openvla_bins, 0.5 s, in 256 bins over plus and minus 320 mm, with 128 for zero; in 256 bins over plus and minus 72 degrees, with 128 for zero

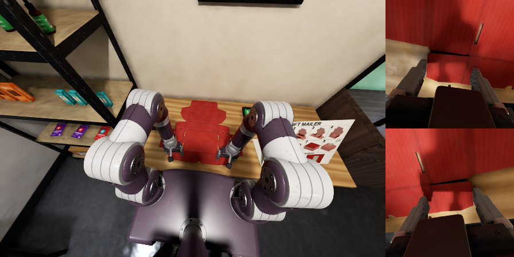R 200 185 798, -5 52 85, 99 13 -2, 84. L -113 154 817, 5 53 84, 99 8 -10, 84. Base. Camera 801, 0 -53 -85

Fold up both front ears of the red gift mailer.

127 131 132 128 128 128 229 128 131 132 128 128 128 228 128 128 128
